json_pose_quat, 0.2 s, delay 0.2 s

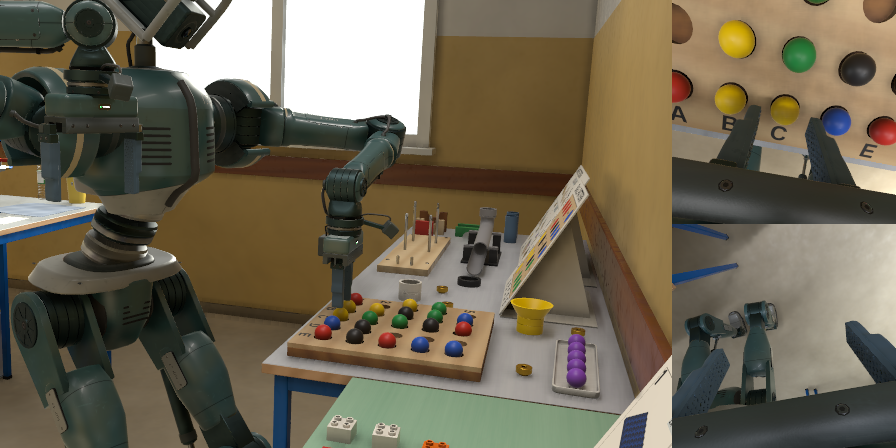R 289 -300 302, 0 0 -100, 0 -100 0, 110. L 354 185 67, 0 0 -100, 34 -94 0, 43. Base. Camera 1101 -888 431, -57 80 -17, 81 59 4
{"right": {"position": [0.289, -0.300, 0.302], "rotation": [0.000, 1.000, -0.001, 0.000], "gripper": 0.110}, "left": {"position": [0.354, 0.185, 0.067], "rotation": [0.002, -0.985, -0.173, 0.000], "gripper": 0.043}, "base": [0.000, 0.000, 0.000]}

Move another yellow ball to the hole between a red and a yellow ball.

{"left": {"position": [0.354, 0.185, 0.053], "rotation": [0.001, -0.985, -0.173, 0.000]}}
